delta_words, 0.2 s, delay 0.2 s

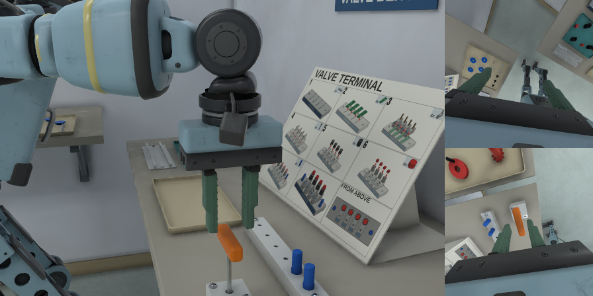R 8 235 503, 0 100 0, -97 0 -25, 34. L -385 -10 1492, 0 100 0, 50 0 -87, 110. Base. Camera 381, 0 28 96, 100 1 0

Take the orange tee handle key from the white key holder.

R down 29 tipaway 0 L right 0
